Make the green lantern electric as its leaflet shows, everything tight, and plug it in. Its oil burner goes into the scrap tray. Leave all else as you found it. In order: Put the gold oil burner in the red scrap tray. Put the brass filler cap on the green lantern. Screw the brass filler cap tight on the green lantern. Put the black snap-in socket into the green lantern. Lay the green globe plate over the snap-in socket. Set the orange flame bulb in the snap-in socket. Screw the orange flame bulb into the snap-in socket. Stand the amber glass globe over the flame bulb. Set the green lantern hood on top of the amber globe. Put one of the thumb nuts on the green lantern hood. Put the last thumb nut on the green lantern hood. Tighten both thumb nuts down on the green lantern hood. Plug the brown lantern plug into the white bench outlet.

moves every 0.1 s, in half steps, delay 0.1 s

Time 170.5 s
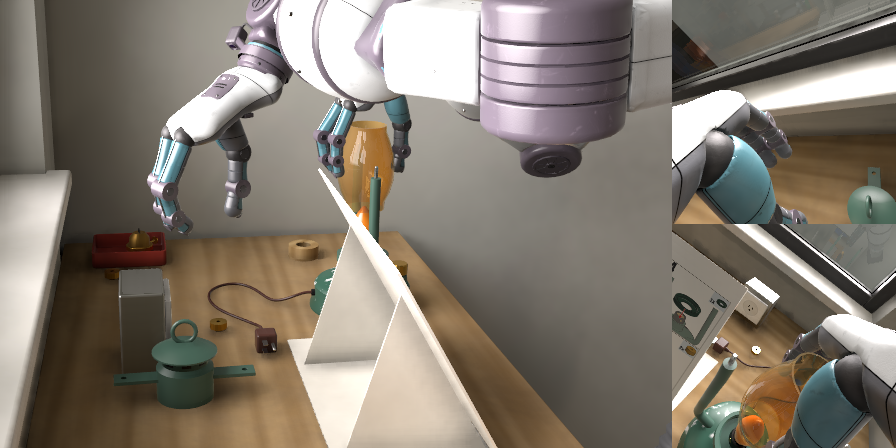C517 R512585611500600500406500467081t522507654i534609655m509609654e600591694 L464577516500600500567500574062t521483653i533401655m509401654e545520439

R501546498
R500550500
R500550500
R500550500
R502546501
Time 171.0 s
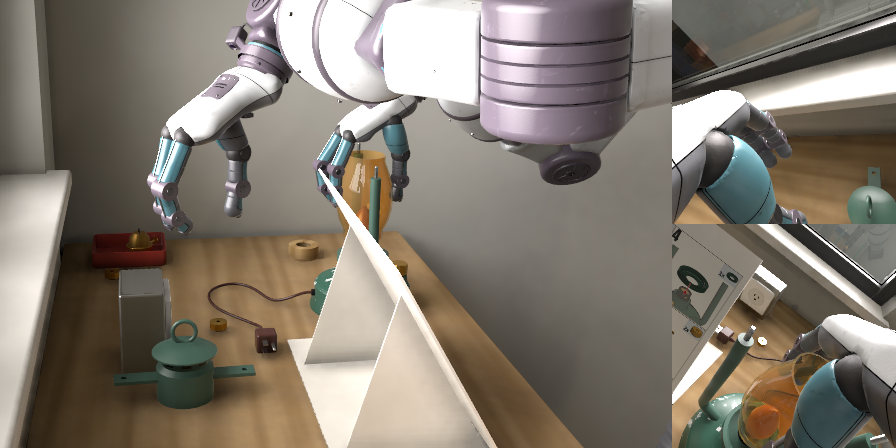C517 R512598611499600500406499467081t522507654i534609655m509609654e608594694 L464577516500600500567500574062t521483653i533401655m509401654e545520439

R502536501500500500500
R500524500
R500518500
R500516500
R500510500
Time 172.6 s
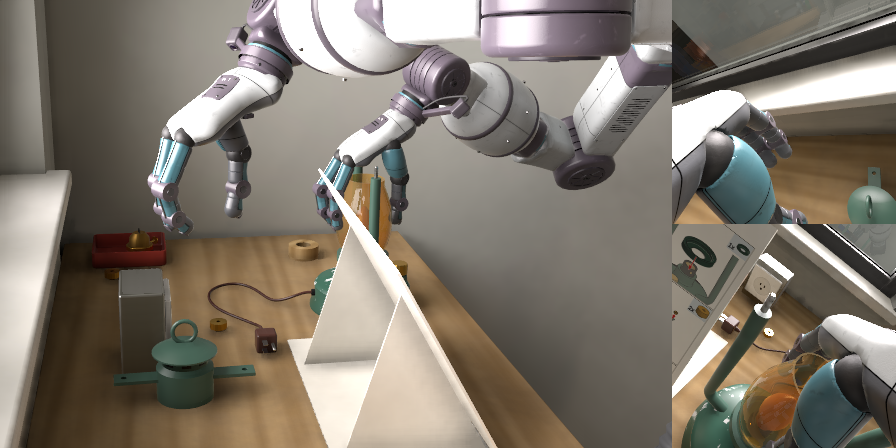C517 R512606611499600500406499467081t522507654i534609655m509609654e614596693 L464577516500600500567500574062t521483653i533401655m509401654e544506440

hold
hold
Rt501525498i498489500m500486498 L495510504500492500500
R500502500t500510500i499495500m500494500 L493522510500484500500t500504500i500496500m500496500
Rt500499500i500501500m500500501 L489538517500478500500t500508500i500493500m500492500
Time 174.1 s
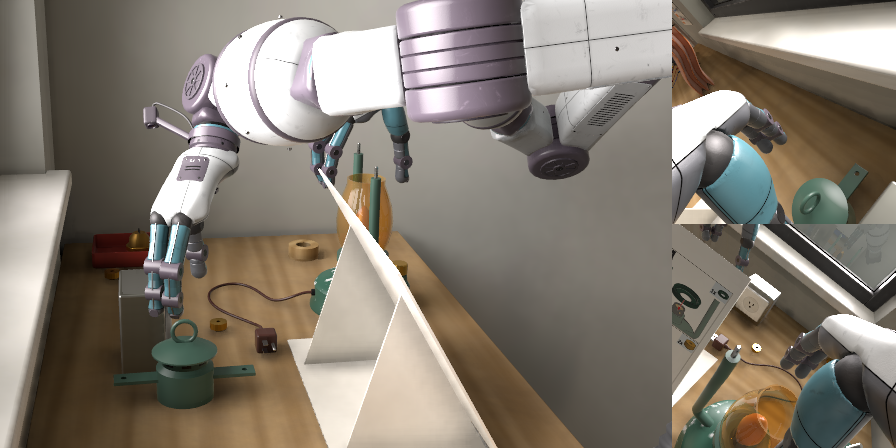C517 R510587612498600500406499467106t521495653i534621655m509621655e603592694 L454606527500600500512500599110t521507653i534377655m509377654e531524470

R409472506499494497500 L498542503
R392492513500494500500e432490475 L498522499
R391508518500494500500e445496475
R392522523499494502500
R395530530499494504500
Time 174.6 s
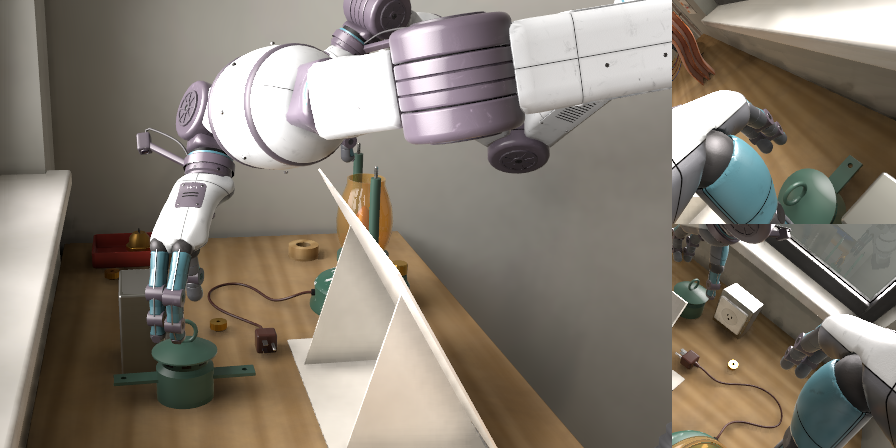C517 R486583614501600500407501462107t521494653i534621655m509622655e584588690 L454613528501600500508500600109t521507653i534377655m509377654e530530474

R398544532498494506500
R400550533498494506500
R404558531498494506500
R407560531498494506500
R410566529497494508500
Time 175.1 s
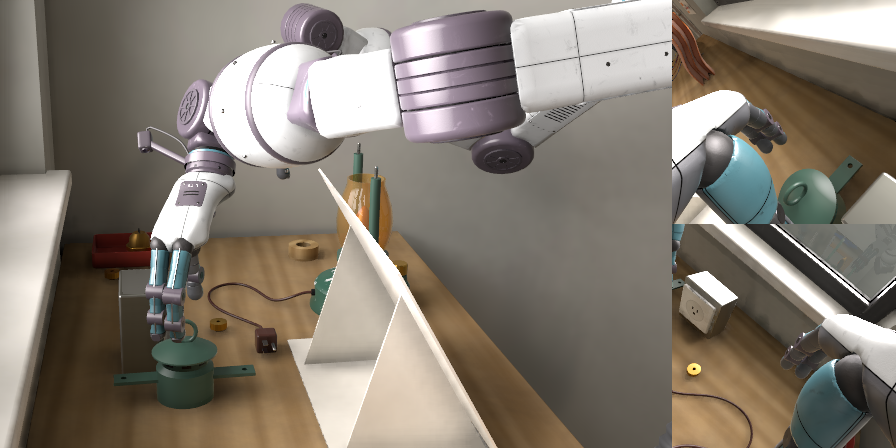C517 R461594622498600499410498457107t521494653i534621655m509622655e576587685 L454613528500600500508500600109t521507653i534377655m509377654e530529474

R409566527497494508500
R407568526499494509500
R404564524499496509500
R403564521498496506500
R404562517498496506500
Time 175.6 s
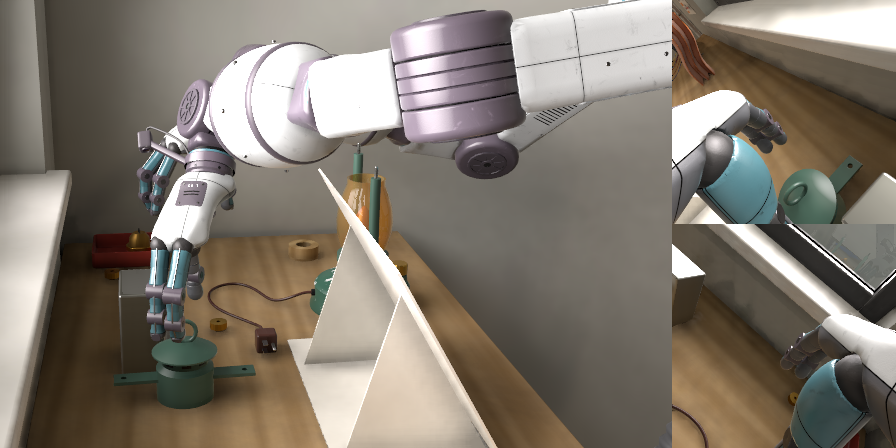C517 R437610629494600496412493453107t521494653i534621655m509622655e567588677 L454613528500600500508500600109t521507653i534377655m509377654e530529474

R401558515497496508500
R403556511
R412552508500498507500
R428548502
R452546499
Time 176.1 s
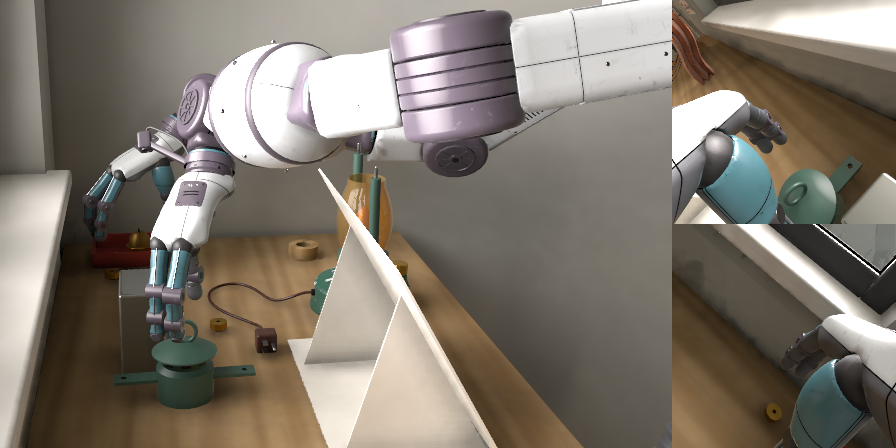C517 R413623631491599493414489450107t521494653i534621655m509622655e551584664 L454613528500600500508500600109t521507653i534377655m509377654e530529474

R472538498
R488524499
hold
hold
R502502501
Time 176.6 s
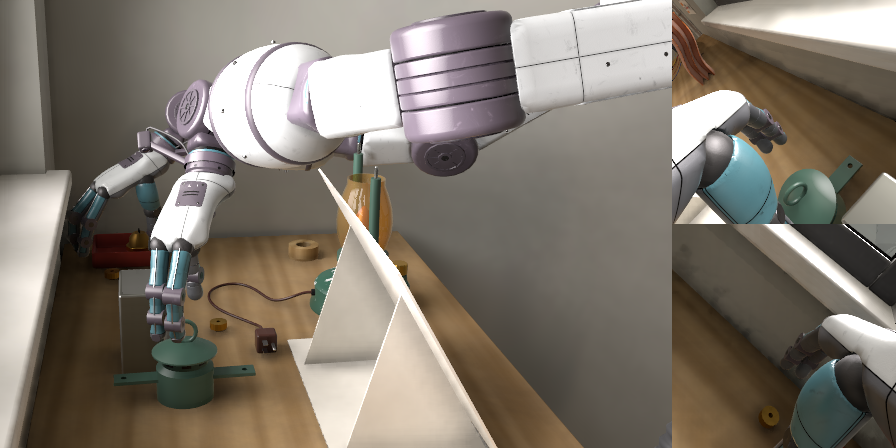C517 R408629631490599494414488450107t521494653i534621655m509622655e546582657 L454613528500600500508500600109t521507653i534377655m509377654e530529474

hold
hold
Rt500502500i500499500m500498500 L500510500
Rt500506500i500496500m500495500 L502520501
Rt500509500i500493500m500492500 L503532502
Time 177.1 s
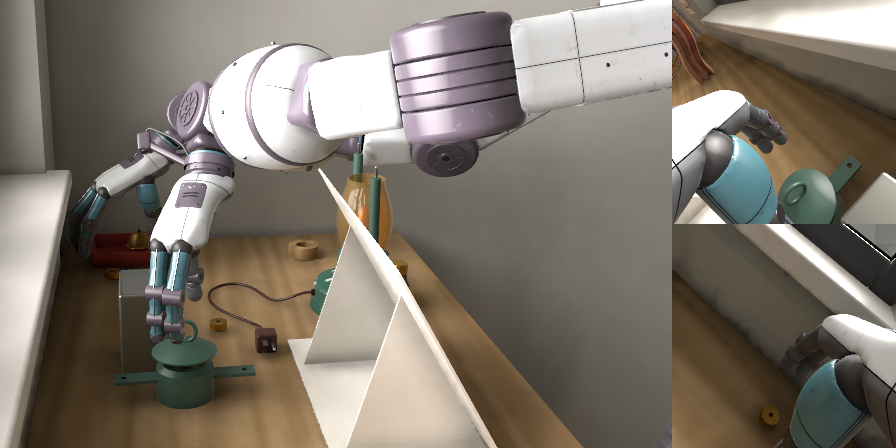C517 R408629631490599494414488450105t522496653i534620655m509621655e546582658 L454614528500600500508500600110t521507653i534377655m509377654e530530474

Rt500510500i500491500m500490500 L502536501
Rt500510500i500490500m500489500 L502542501
Rt500510500i500489500m500489500 L502542501e500518510
Rt500511500i500489500m500489500 L502536501
Rt500510500i500490500m500489500 L499524502
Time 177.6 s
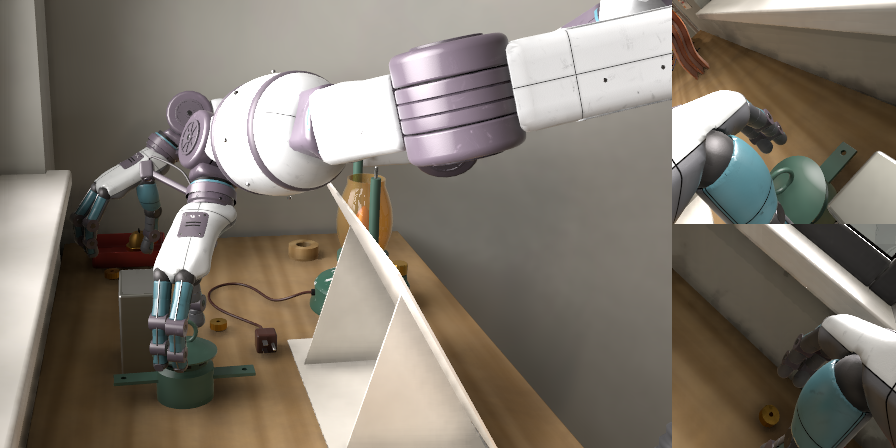C517 R408629631490599494414488450073t522511653i534605655m509604655e546582658 L454624528501600500508500600109t521507653i534377655m509377654e531535476

Rt500510500i500490500m500489500 L500516500
Rt500509500i500495500m500495500 L500510500
R497508498t500502500i500494500m500495500
R493514495t500502500
R489524495i500498500m500498500
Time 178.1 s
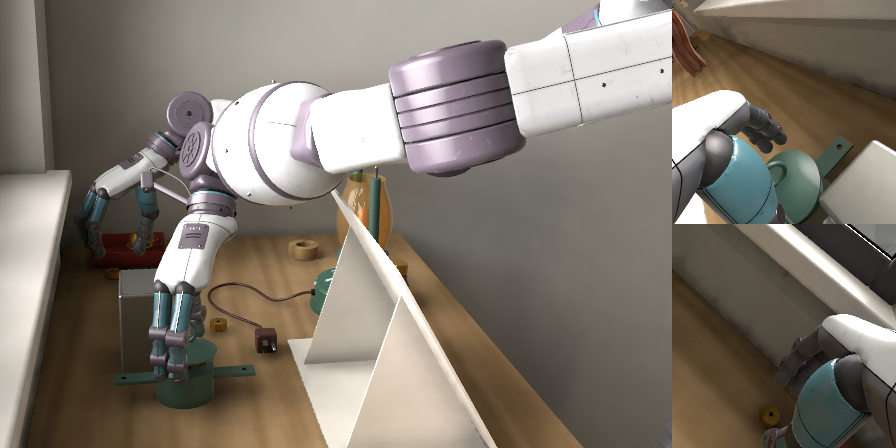C517 R407630631490599494414488450049t522523653i534593655m509592655e546582657 L454627528500600500508500600109t521507653i534377655m509377654e531537477

R488528497t500511499i499494499m500495499
R488532497t500502500i500499500m500499500
R492532497m500501500
R497526498
R500518500i500501500m500501500
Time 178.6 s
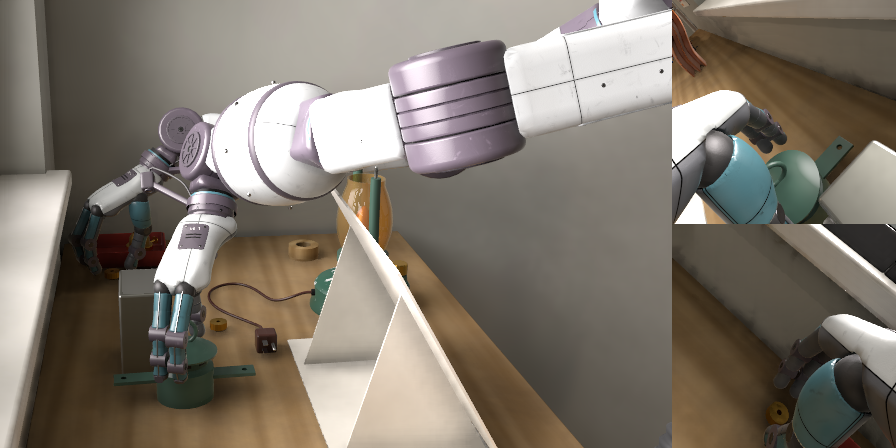C517 R405637630490599494414488450043t522526653i534590655m509590654e543582653 L454627528500600500508500600109t521507653i534377655m509377654e531537477

R500510500
R502508501
hold
R500508500
hold
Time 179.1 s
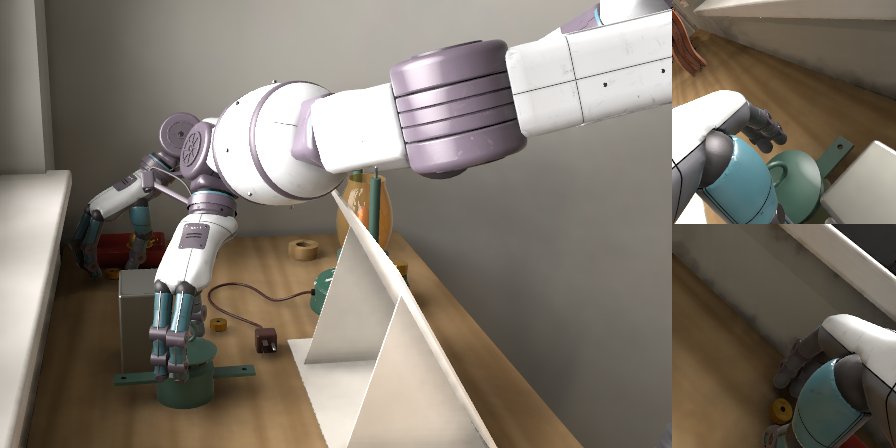C517 R405639630490599494414488450044t522526653i534590655m509591654e543582652 L454627528500600500508500600109t521507653i534377655m509377654e531537477

hold
hold
R500508500501500498500t499499500
R497508501503500495500
R497508501506500492500
R498508499506500492500t499498500
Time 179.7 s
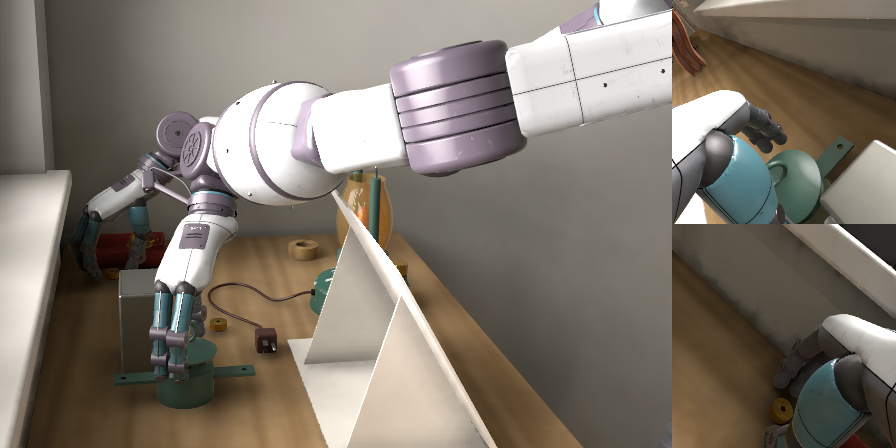C517 R405639630493600496414491450044t522526653i534590655m509591654e542581652 L454627528500600500508500600109t521507653i534377655m509377654e531537477

R498506499
R500504500501500498500
Rt499498501
hold
Rt499497501
Rt500502500i500496500m500497500 Lt500496500i500503500m500504500
Rt500506500i500492500m500493500 Lt500493500i500507500m500508500
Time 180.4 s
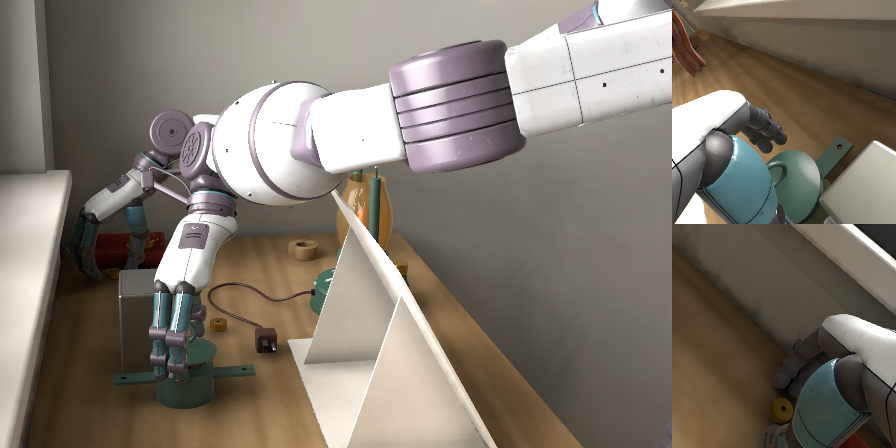C517 R405639630496600498414495450044t521526654i534590655m509591654e540579650 L454627528500600500508500600109t521507653i534377655m509377654e531537477

Rt500510500i500490500m500490500 Lt500490500i500509500m500510500
Rt500512500i500489500m500489500 Lt500490500i500510500m500511500
Rt500512500i500494500m500493500 Lt500489500i500510500m500511500
Rt500505500i500494500m500495500 Lt500489500i500511500m500510500
Ri500498500m500499500 Lt500501500i500504500m500505500
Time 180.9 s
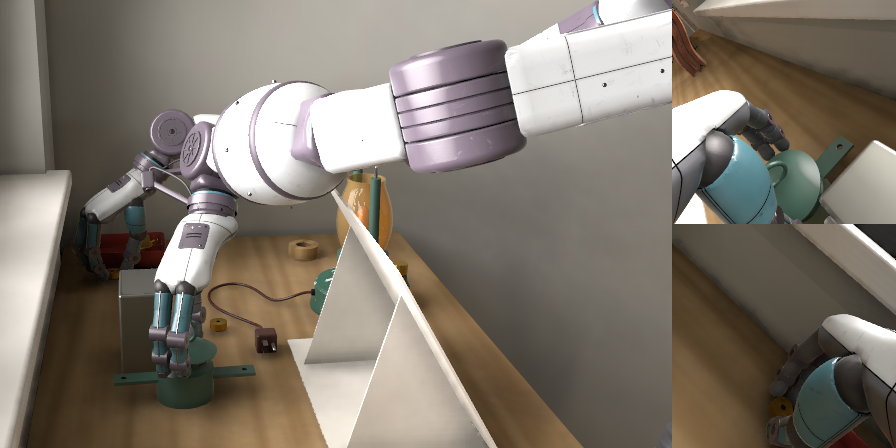C517 R405639630496600498414496450021t521537654i534577655m509578655e540579650 L454627528500600500508500600082t521493653i533391655m509392654e531537477

Rt501511496i499494498m500495498 Lt500496500i500501500m500502500
Rt502521493i498491497m499491496 Lt501483500i500505500m499506500
Rt502523492i498490496m499490495 Lt502471498i499511500m499511499
Rt502523492i498489496m499489495 Lt502470497i499513499m499513498
Rt502524491i498487495m500488495 Lt501470497i499515499m500515497
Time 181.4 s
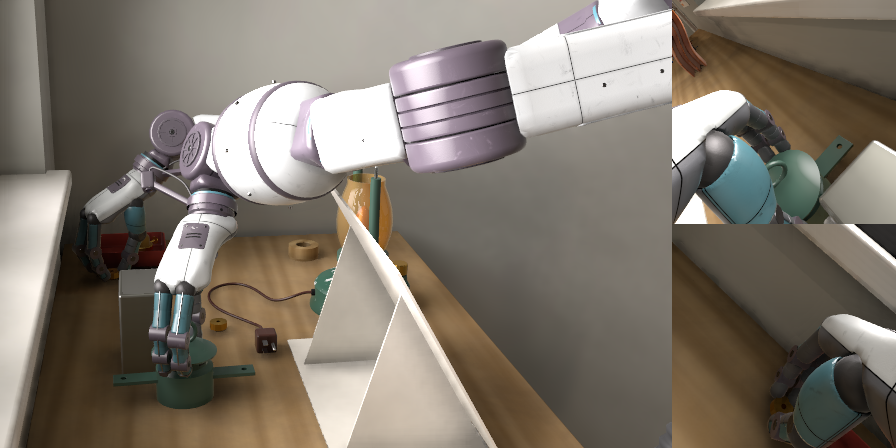C517 R405639630496600498414495450016t522540653i534575655m509576654e540579650 L454627528500600500508500600077t522491653i534393655m509394655e531537477

Rt502525491 Lm500516497
hold
Rt502526491m499488495 Lm500515498
L500500500
R500496500 L500494500
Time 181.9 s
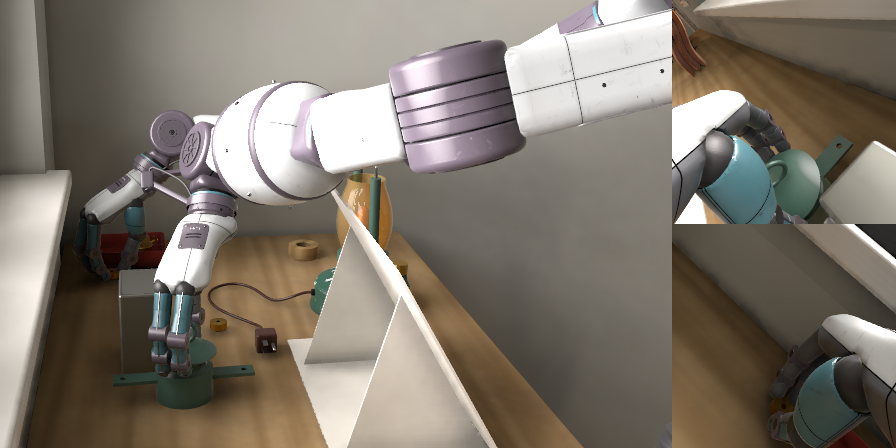C517 R405639630496600498414495450015t521540653i534575654m509576654e540579650 L454627528500600500508500600076t521490653i534394655m509394654e531537477

R504488501 L500484500
R515472503 L500464500
R529458507 L501444498
R548444515 L505424496506506499500e501454470
R564436519498500499500 L509414494508514498500e508444450
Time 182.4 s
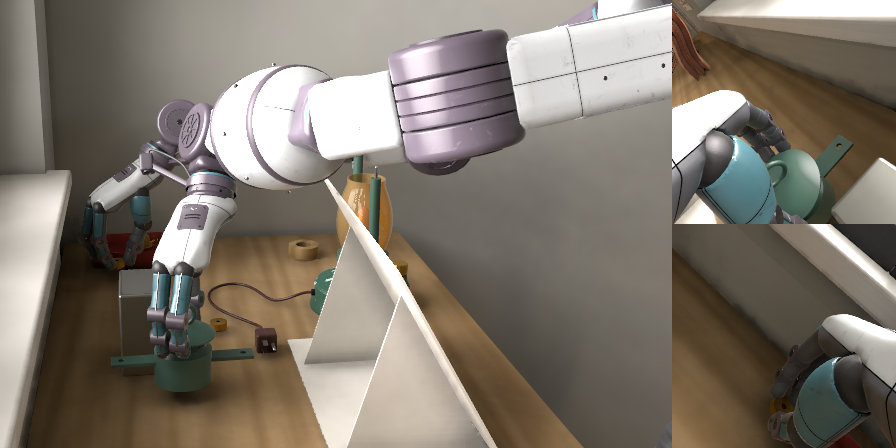C517 R408633631495600498414495450015t521540653i534575654m509576654e543581654 L454618528500600500509500600076t521490653i534394655m509394654e531534475

R578430524498502499500 L514402490514524497500e513440431
R585430524 L521402495515532496500e519444426
R587426528499502497500t503525491 L522398503515536496500e520442431
R586418530499504497500 L524396514511538495500e518440449
R588422531 L527400528507540497500e514442466
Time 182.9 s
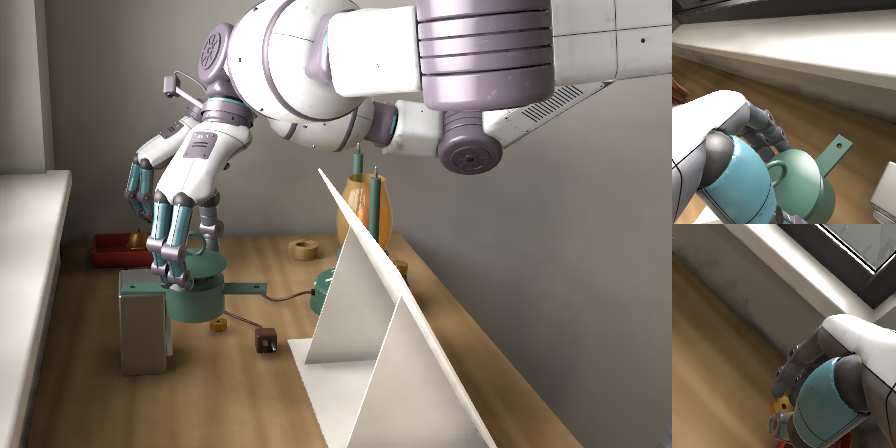C517 R428615637495600499413495451015t521540653i534575654m509576654e559585672 L458594528503599511533489594076t521490653i534394655m509394654e534519460

R585424529497502498500 L530402542501540498500e508444481
R577430526497502498500 L532408553498540499500e502446497
R569442523499502497500 L533416561497540501500e497450508
R551454518499502497500 L534420571496538502500e494450515
R537468513 L538430576495538504500e491454523
